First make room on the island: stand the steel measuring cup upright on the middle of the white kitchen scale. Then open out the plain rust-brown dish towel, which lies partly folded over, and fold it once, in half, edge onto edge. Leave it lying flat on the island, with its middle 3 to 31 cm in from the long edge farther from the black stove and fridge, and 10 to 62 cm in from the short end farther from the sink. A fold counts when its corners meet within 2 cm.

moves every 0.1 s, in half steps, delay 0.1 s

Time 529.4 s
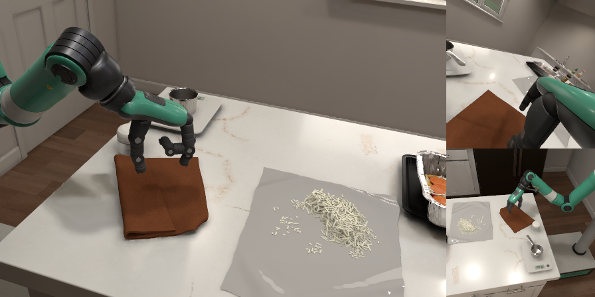C533 R483614410509600502597491525045t522506653i522588655m509554593

R499514399499492502500t500513500
R499522414498494501500t500512500
R501536442498496501500t500512500
R502552473t500502499i501495499
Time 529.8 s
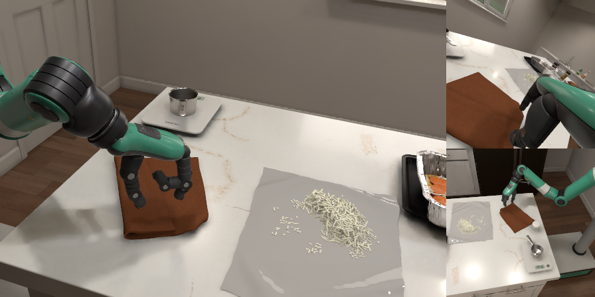C533 R482619389507600503595493530030t522521653i522588655m509554593

R500548494t500506499i501490498m500500496
R499524502t500503500i500501500m500500501
R499506502i500501500m500500501
Rt500508499i500496499m500500498
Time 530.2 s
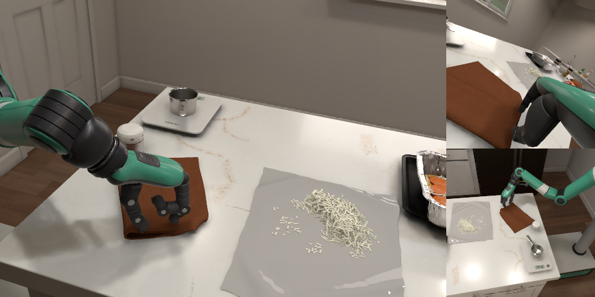C533 R482627387507600502595493531022t522528653i523585654m509554593

Rt499501500i499503501m500500501
R499500502m500500501
R501504504t500497501m500500502
R500506506
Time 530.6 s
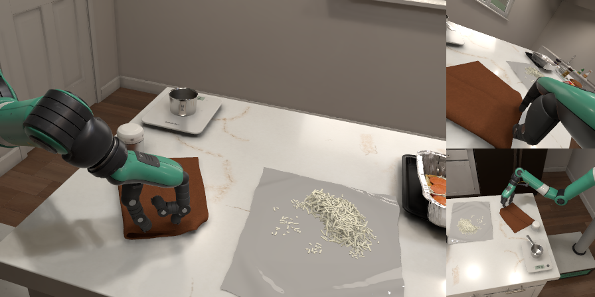C533 R482627388507600502595493531021t521529653i522587655m509554592

R498508506
R498508506
R499508504
R499508502
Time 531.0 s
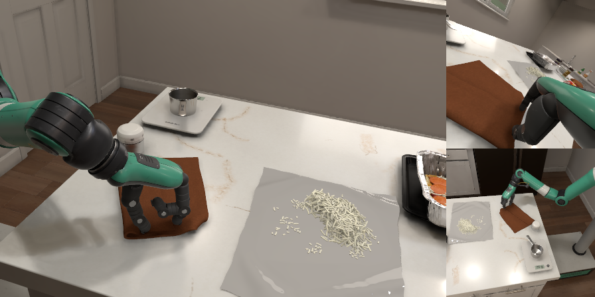C533 R482629389507600502595493531022t521528653i522588655m509554593

R500510500
R500512500
R500500500
hold
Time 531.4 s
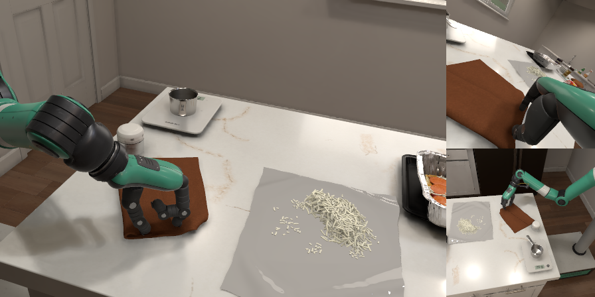C533 R482630389506600502595493531022t521529653i522588655m509554593

hold
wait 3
Rt500502500i500498500
R498502499t500507500i501494500
R496502499i501494500
